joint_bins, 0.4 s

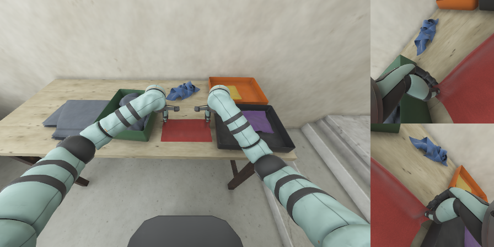R joints 54 17 -21 87 58 -120 78, 589 -114 853, -18 1 -98, 98 -6 -18, 0, tips 13 34 104, 18 45 105, 4 45 105. L joints 64 32 -44 86 72 -107 89, 590 100 853, -18 -1 -98, -98 -6 18, 0, tips 13 -33 103, 18 -45 105, 3 -44 104. Torso joints 206. Base. Head 0 40. Camera 165 0 1326, 64 0 -77, 0 -100 0

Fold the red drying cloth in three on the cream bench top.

114 131 129 168 131 113 134 0 128 128 128 128 128 128 128 128 128 120 141 129 169 126 118 141 0 128 128 128 128 128 128 128 128 128 128 128 128 128 128 128
